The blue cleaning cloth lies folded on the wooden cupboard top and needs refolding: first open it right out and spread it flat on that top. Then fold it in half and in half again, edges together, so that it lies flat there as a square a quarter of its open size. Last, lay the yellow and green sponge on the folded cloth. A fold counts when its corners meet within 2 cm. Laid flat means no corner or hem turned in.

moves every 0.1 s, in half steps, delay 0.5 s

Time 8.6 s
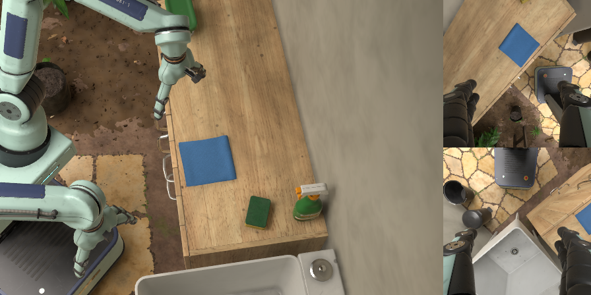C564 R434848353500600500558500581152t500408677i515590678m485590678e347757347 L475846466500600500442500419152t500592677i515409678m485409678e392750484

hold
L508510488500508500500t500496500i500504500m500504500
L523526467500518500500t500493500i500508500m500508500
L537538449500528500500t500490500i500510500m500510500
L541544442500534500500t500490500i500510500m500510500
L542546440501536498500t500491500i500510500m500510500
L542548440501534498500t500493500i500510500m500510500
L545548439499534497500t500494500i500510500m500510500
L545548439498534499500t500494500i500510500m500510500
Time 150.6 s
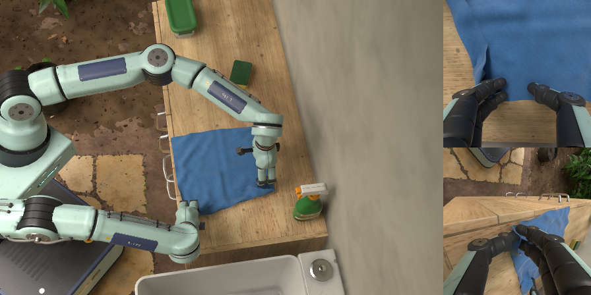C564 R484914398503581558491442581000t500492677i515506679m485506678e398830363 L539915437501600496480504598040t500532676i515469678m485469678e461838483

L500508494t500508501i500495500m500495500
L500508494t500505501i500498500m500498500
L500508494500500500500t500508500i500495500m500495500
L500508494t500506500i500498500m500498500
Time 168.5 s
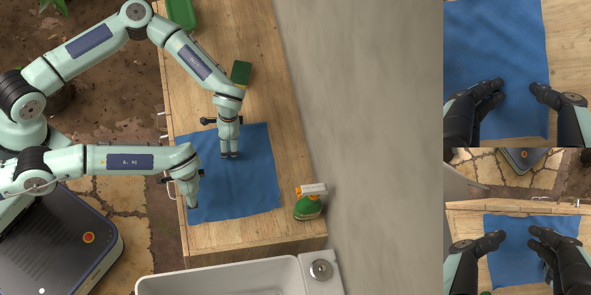C564 R484898413505599513484488598042t500467677i515531678m485532678e393820391 L511916462500600499490501599048t500535676i515464678m485464678e443831518

L569476442500496500500e551500419
L574490437503496499500e552510409
L575496436503496499500e550516401
L571496441501496498500e546516399
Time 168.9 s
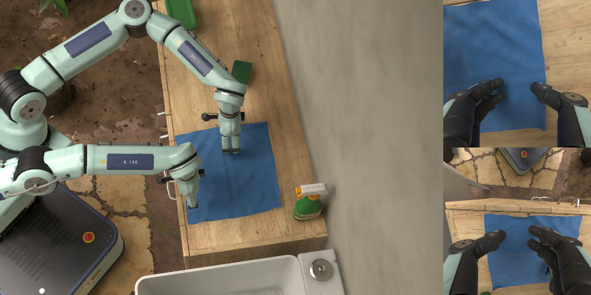C564 R484898413505599513484488598042t500467677i515531678m485532678e393820391 L514908461500600499490501599051t500538677i515464678m485464678e445826514

L566496445501496498500e538518401
L559496454
L548498461501498498500
L536498472
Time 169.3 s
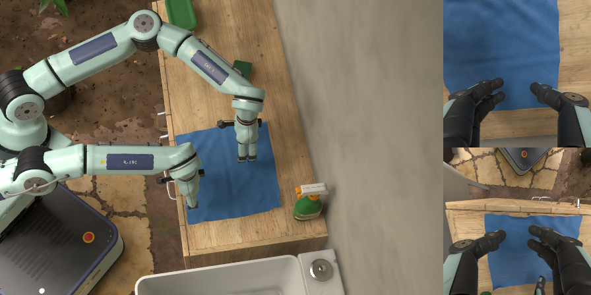C564 R484898413505599513484488598042t500467677i515531678m485532678e393820391 L528903449500600500487500599050t500537676i515464678m485464678e456827495

L519500485
L506500495
hold
hold
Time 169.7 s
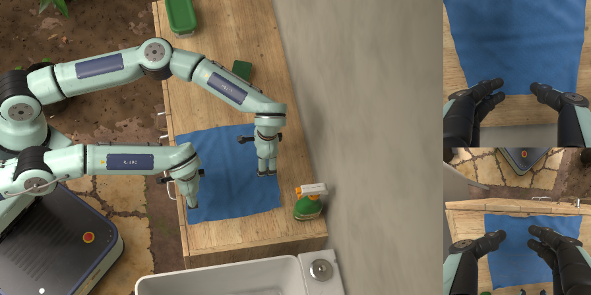C564 R484898413505599513484488598042t500467677i515531678m485532678e393820391 L541902438500600500484500599050t500537676i515464678m485464678e462831475

L503518484498492499500
L505540470498486499500
L506554468498488499500
L505554478498492499500
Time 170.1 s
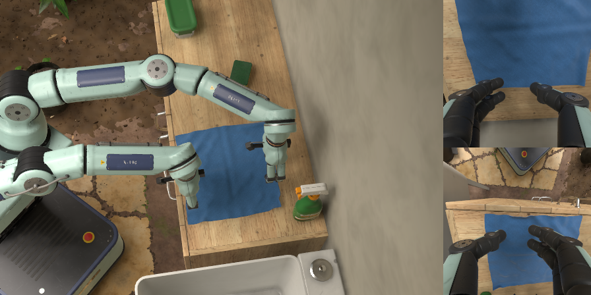C564 R484898413505599513484488598042t500467677i515531678m485532678e393820391 L545902435500600500484500599050t500537676i515464678m485464678e463831470

L503544490
L501534496499498497500
L501518498
Lt500502500i500498500m500498500
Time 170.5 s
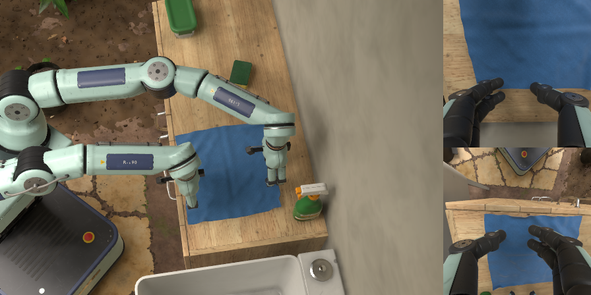C564 R484898413505599513484488598042t500467677i515531678m485532678e393820391 L546907431500600499478501598050t500537676i515464678m485464678e464836466

L501506498t500504501i500497500m500497500
L502506494i500498500m500498500
L500506494t500507501i500496500m500496500
L500506494t500505501i500498500m500498500
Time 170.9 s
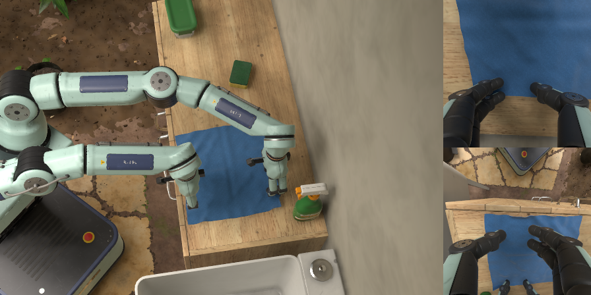C564 R484898413505599513484488598042t500467677i515531678m485532678e393820391 L546915429501600498475502597050t500537676i515464678m485464678e464840466

L502506494499500502500t500507500i500496500m500496500
L502506494t500505500i500498500m500498500
L500506492t500508500i500495500m500495500
L500506494t500505501i500498500m500498500
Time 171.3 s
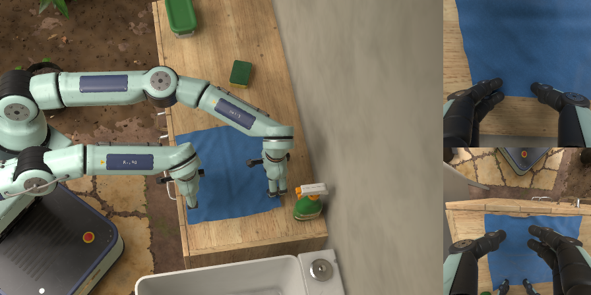C564 R484898413505599513484488598042t500467677i515531678m485532678e393820391 L546915428502600498475502597054t500539676i515462678m485462678e464840464

L502504494t500508500i500494500m500494500
L502504494t500506500i500495500m500495500
L502506494t500508500i500494500m500492500
L502504494
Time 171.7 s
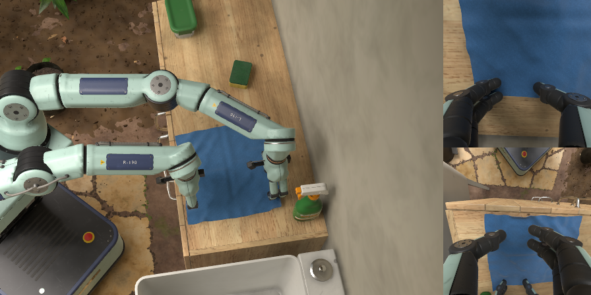C564 R484898413505599513484488598042t500467677i515531678m485532678e393820391 L547916427501600499475501597063t500545676i515459678m485459678e464840461

L502504494t500509500i500492500m500493500
L502504494t500506500
L502504494t500508500i500491500m500492500
L502504494i500493500m500492500
